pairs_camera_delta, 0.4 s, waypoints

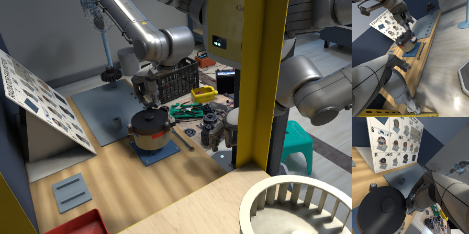R -81 -35 851, 8 82 57, -79 -29 54, 0, tips 18 40 122, 19 60 124, 7 48 68, -11 47 60. L 164 76 727, 9 82 57, 97 5 -22, 104, tips 9 10 133, 26 -112 134, 7 -112 135, -11 -43 71. Base. Camera 553, -8 -82 -56

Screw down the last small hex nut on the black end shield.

R: position x=+0 y=+1 z=+0 rotation rx=+0.5 ry=+7.5 rz=+5.4 grip=+1 thumb thumb_x=+0 thumb_y=+8 thumb_z=-2 index index_x=+1 index_y=-7 index_z=-3 middle middle_x=+0 middle_y=-1 middle_z=+1 ring ring_x=+0 ring_y=+0 ring_z=+0 | L: position x=+0 y=+0 z=+0 grip=-1 thumb thumb_x=+0 thumb_y=-1 thumb_z=+1 index index_x=+0 index_y=+0 index_z=+0 middle middle_x=+0 middle_y=-1 middle_z=+0 ring ring_x=+0 ring_y=+0 ring_z=+0 | base forward=+0 left=+0 turn_left=+0.0
